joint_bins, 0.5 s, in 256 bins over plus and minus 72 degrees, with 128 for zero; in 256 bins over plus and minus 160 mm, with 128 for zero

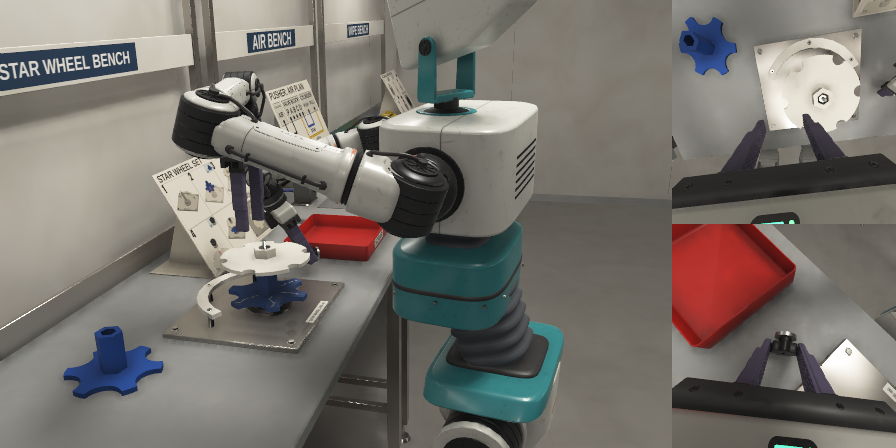R joints 85 24 -102 59 -94 102 -14, 512 -289 49, -30 -36 -88, -75 66 -1, 46. L joints 110 17 -94 87 -71 93 -101, 455 40 247, -1 1 -100, 17 -99 -1, 66. Torso joints 378. Base. Camera -247 1072 629, 42 -85 -31, -90 -44 -3

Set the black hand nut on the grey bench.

127 172 142 178 128 92 132 50 128 128 128 128 128 128 128 131 128 128 128 128
